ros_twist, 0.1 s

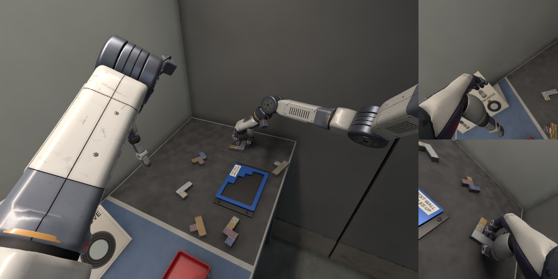R 535 -525 880, 0 0 -100, 99 16 0, 16, tips 16 31 124, 24 62 125, 7 62 125, -10 40 60, -21 40 55. L 625 -22 1190, 0 0 -100, -100 0 0, 96, tips 15 12 123, 21 -106 124, 4 -106 125, -13 -107 122, -28 -104 102. Base. Camera 290 195 1481, 40 -69 -60, -89 -46 -6

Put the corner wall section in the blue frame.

right_twist: {linear: {x: -0.001, y: 0.002, z: 0.046}, angular: {x: 0.00, y: 0.00, z: 0.00}}
right_gripper: {position: 0.001}
right_thumb: {thumb_x: 0.000, thumb_y: 0.000, thumb_z: 0.000}
right_index: {index_x: 0.000, index_y: 0.000, index_z: 0.000}
right_middle: {middle_x: 0.000, middle_y: 0.000, middle_z: 0.000}
right_ring: {ring_x: 0.001, ring_y: 0.010, ring_z: -0.016}
right_little: {little_x: -0.006, little_y: -0.002, little_z: -0.019}
left_twist: {linear: {x: 0.000, y: 0.000, z: 0.000}, angular: {x: 0.00, y: 0.00, z: 0.00}}
left_gripper: {position: 0.096}
left_thumb: {thumb_x: 0.000, thumb_y: 0.000, thumb_z: 0.000}
left_index: {index_x: 0.000, index_y: 0.000, index_z: 0.000}
left_middle: {middle_x: 0.000, middle_y: 0.000, middle_z: 0.000}
left_ring: {ring_x: 0.000, ring_y: 0.000, ring_z: 0.000}
left_little: {little_x: 0.000, little_y: 0.000, little_z: 0.000}
cmd_vel: {linear: {x: 0.000, y: 0.000}, angular: {z: 0.00}}
